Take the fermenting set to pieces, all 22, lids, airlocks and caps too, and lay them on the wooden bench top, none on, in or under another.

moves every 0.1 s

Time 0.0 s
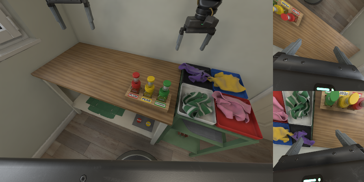C552 R563569366500600500400500501110e587500309 L438545364500600500400500501110e429486301

hold
R500498500 L500498500
R500492500e500492500 L500492500e500492500
R500484500e501484500 L500484500e499484500
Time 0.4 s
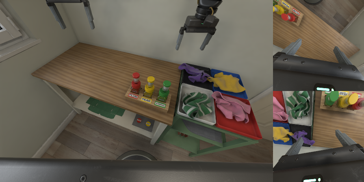C552 R563569366500600500400500501110e586500309 L438545364500600500400500501110e429486301

R500477499e500477500 L500477499e500477500
R500472499e498475499 L500473499e505477499
R500472500e497475499 L500472499e506476499
R500476500e499477500 L500476500e503478500
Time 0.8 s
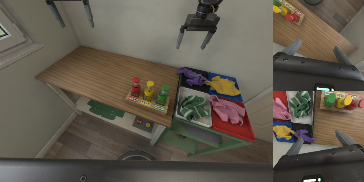C552 R563567367500600500400500501110e586499309 L438544364500600500400500501110e431486301

R500478500e500478500 L500478500e501478500
R500478500e500478500 L500478501e500478500
R500478500e500478500 L500477500e500478500
R500479499e500479500 L500478499e499478500
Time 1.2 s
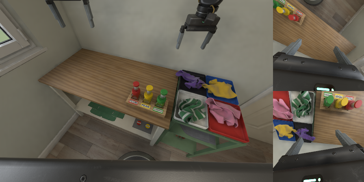C552 R563568366500600500400500501110e586499308 L438544364500600500400500501110e431486301

R500479499e501479500 L500479499e499479500
R500479500e501479500 L500480500e499479500
R500483500e502481501 L500483500e495480501
R499490500e503486502 L500490500e492485501
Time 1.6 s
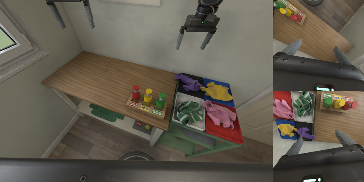C552 R563568366500600500400500501110e586499309 L438544364500600500400500501110e430486301

hold
hold
hold
L500498500
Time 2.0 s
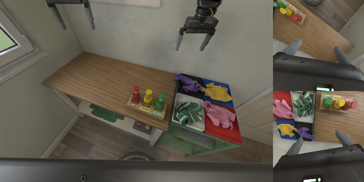C552 R563570366500600500400500501110e587500309 L438546364500600500400500501110e429486301

hold
hold
R500499500 B500500505
B500500513
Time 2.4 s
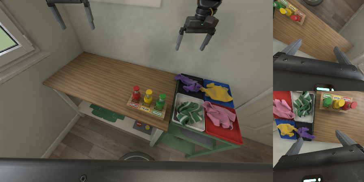C552 R563569366500600500400500501110e587500308 L438545364500600500400500501110e429486302

B500500523
L497501500 B500500532
R497499500 B500500541
L497500499 B500500549
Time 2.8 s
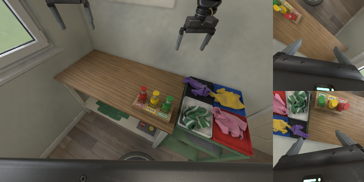C552 R563569366500600500400500501110e586500309 L438545364500600500400500501110e428486301

B500500557
B500500564
R499500500 B500500570
B500500573
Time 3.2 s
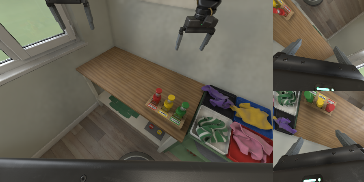C552 R563569367500600500400500501110e586500309 L438545364500600500400500501110e428486301

L498500499 B500500578
B500500581
R499499499 B500500583
B500500583
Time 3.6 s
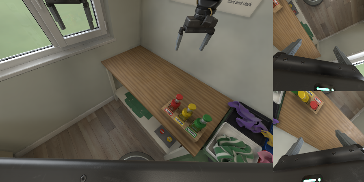C552 R563569367500600500400500501110e589500306 L437546364500600500400500501110e431486303

B500500584
B500500581
B500500580
B500500575
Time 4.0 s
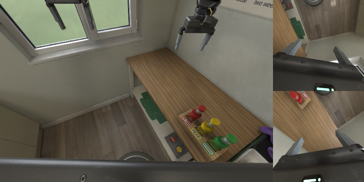C552 R563569367500600500400500501110e589500306 L438546364500600500400500501110e431486303

B500500572
L501499499 B500500566
B500500558
R502500499 B500500551
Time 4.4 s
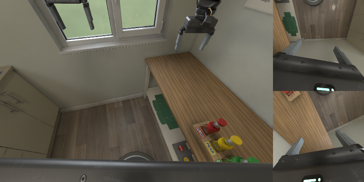C552 R563569367500600500400500501110e588500307 L438545364500600500400500501110e430486302

L502499500 B500500544
B500500536
L502500500 B500500526
B500500516
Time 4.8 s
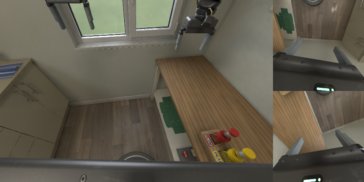C552 R563569367500600500400500501110e587500308 L438545364500600500400500501110e429486302

R503500499 L503500500 B500500507
B504500501
B512500499
B522500499
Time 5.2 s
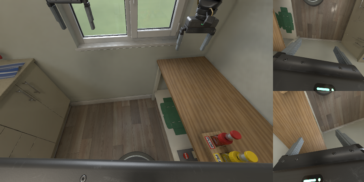C552 R563569367500600500400500501110e587500310 L438545365500600500400500501110e429486303

B531500499
R498502505 B540500499
B547500499
B553500499
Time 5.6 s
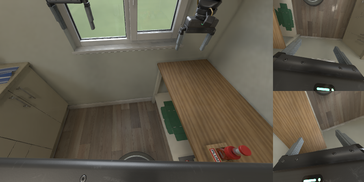C552 R563569366500600500400500501110e587500306 L438545364500600500400500501110e429486299

B559500498
L500500501 B562500498
B565500498
B567500499
